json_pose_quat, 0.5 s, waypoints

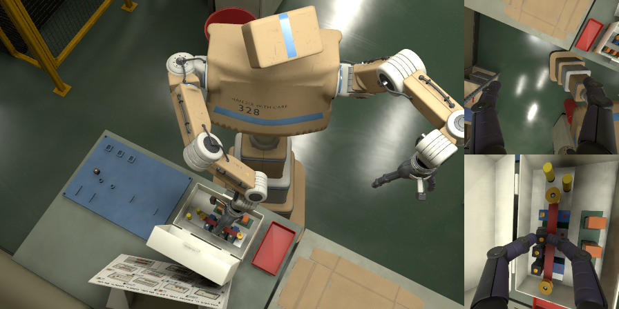R 409 -147 113, 14 -40 -90, -89 35 -30, 12, tips 0 -15 145, 0 14 146. L 378 376 516, 0 0 -100, 0 -100 0, 126, tips 0 75 146, 0 -74 147. Base. Camera 882 -37 1718, -43 -5 -90, -8 100 -1
{"right": {"position": [0.409, -0.147, 0.113], "rotation": [0.050, 0.528, -0.820, 0.214], "gripper": 0.012, "thumb": [0.000, -0.015, 0.145], "index": [0.000, 0.014, 0.146]}, "left": {"position": [0.378, 0.376, 0.516], "rotation": [0.001, 1.000, 0.000, -0.001], "gripper": 0.126, "thumb": [0.000, 0.075, 0.146], "index": [0.000, -0.074, 0.147]}, "base": [0.000, 0.000, 0.000]}

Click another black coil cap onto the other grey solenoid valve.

{"right": {"position": [0.413, -0.156, 0.113], "rotation": [0.024, 0.539, -0.836, 0.100], "gripper": 0.000, "thumb": [0.000, 0.002, 0.137], "index": [0.000, -0.014, 0.131]}, "left": {"position": [0.378, 0.375, 0.517]}}
